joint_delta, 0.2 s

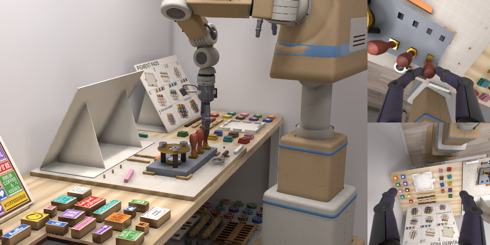R joints 132 30 -93 124 -84 40 96, 287 -196 401, 0 0 -100, 0 100 0, 126, tips 0 -74 146, 0 74 147. L joints 96 28 -126 119 -58 -11 -53, 296 227 109, -1 0 -100, 64 -77 0, 21, tips 0 20 145, 0 -18 146. Torso joints 600. Base. Camera -598 1701 540, 54 -81 -23, -83 -56 1

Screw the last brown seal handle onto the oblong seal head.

R502500500498499503498500 L501497498499501500194485t500486495i500520492 T499 B500500500
